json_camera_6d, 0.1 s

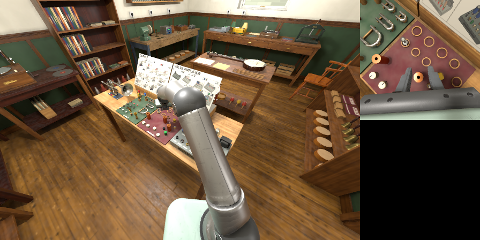R -112 -83 889, -8 31 95, 98 -13 13, 34. Head 5 46. Camera 718, 0 -70 -72
{"arm": {"position": [-0.112, -0.083, 0.889], "rotation": [-0.160, -0.941, 0.298, 0.984, -0.127, 0.128], "gripper": 0.034}, "head": [0.079, 0.799]}

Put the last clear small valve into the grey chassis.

{"arm": {"position": [-0.139, -0.100, 0.917], "rotation": [-0.198, -0.945, 0.259, 0.974, -0.160, 0.162], "gripper": 0.034}, "head": [0.077, 0.799]}
